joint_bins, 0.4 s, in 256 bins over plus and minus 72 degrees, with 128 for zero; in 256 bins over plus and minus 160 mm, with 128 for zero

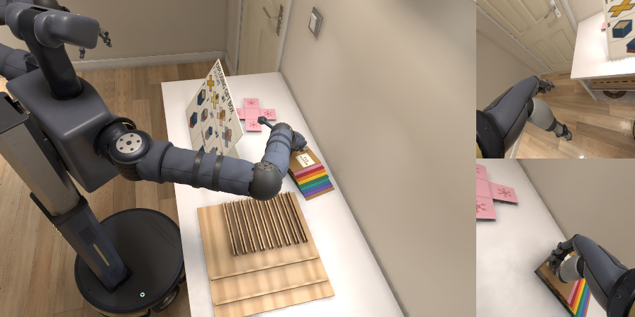R joints 96 64 -117 92 61 -38 50, 601 -387 65, 2 0 -100, 100 -6 2, 0, tips 8 40 122, 24 58 124, 6 52 122, -10 40 58, -21 40 53. L joints 61 125 -42 142 101 -58 30, 312 377 283, 0 0 -100, -100 0 0, 96, tips 15 12 123, 21 -106 124, 4 -106 125, -13 -107 122, -28 -104 102. Torso joints 664. Base. Camera -168 -729 1002, 50 38 -78, 66 -75 6

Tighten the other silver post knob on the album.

125 125 132 131 114 112 158 0 128 127 128 128 129 128 128 128 128 128 129 127 128 129 127 126 126 131 128 127 127 130 255 128 128 128 128 128 128 128 128 128 128 128 128 128 128 128 128 128 128 128
